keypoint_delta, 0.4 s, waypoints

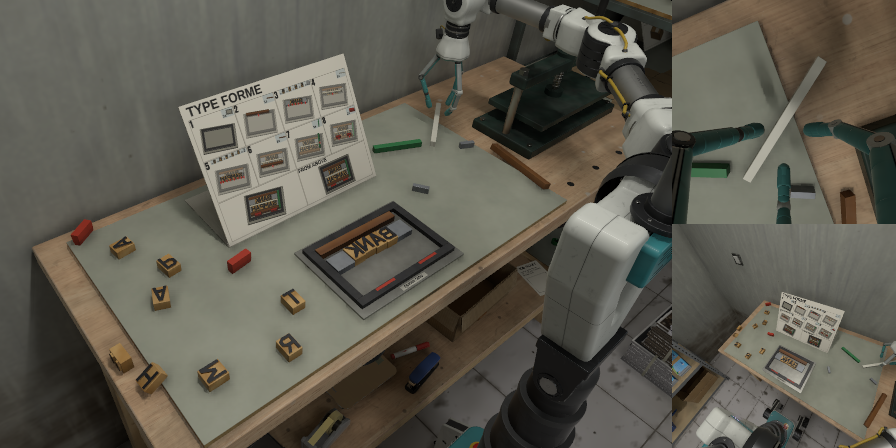R 332 774 1357, 0 100 0, 98 0 -19, 50, tips 0 -32 199, 27 16 199, -27 16 199. Base. Camera 854, 4 67 74, 100 -5 0

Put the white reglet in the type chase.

R503539503505499500496499500t500499500i501500500m500500500 B500500500
